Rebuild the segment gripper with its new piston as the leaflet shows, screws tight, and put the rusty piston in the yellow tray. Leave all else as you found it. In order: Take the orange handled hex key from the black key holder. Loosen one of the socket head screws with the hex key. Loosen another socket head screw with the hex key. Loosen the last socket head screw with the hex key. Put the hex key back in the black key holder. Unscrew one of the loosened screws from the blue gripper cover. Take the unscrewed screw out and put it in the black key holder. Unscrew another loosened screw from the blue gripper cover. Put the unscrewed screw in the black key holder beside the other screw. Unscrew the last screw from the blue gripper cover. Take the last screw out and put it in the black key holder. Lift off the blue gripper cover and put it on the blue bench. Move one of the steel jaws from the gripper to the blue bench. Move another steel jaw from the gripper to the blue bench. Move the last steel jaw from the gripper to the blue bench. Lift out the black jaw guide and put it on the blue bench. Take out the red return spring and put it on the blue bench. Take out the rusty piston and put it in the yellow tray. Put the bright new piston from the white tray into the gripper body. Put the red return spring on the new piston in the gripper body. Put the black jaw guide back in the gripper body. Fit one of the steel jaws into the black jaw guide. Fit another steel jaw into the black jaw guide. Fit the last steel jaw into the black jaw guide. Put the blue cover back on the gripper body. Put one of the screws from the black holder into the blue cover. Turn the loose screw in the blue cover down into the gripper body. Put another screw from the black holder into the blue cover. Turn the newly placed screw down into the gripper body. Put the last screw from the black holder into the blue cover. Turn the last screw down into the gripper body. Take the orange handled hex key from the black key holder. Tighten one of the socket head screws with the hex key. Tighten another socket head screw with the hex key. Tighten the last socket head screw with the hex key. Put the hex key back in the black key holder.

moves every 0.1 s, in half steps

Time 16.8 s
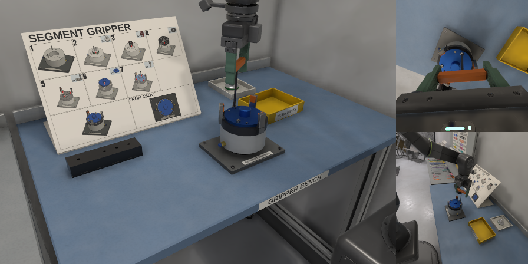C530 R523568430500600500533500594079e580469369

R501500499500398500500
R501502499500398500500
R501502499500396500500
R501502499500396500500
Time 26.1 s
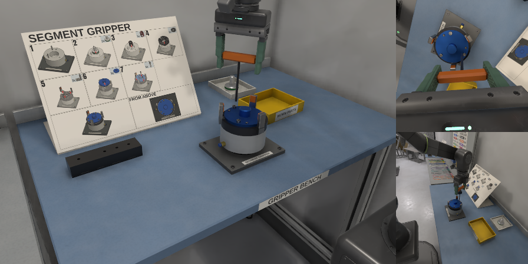C530 R524563426500600500414500551079e584468366

R501494487500610500500
R501494487500610500500
R502496486500610500500
R502496486499608501500
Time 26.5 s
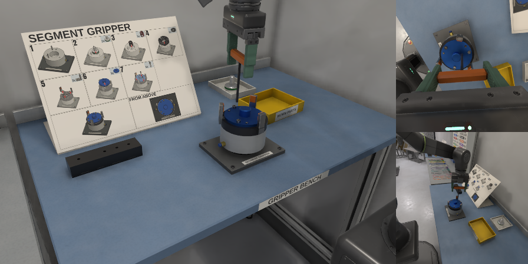C530 R524562424500600500479500598079e585467364

R502496486499608501500
R502496486500610500500
R502496486500610500500
R502498486500610500500
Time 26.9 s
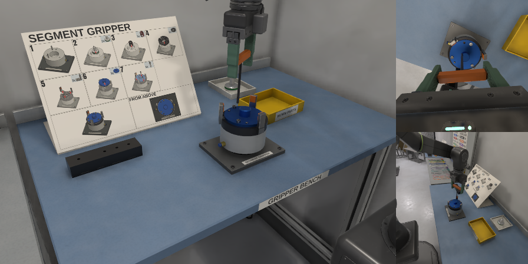C530 R524561421500600500556500583079e586467363

R501498484500610500500
R501498484500610500500
R502498486499610501500
R502500486499610501500
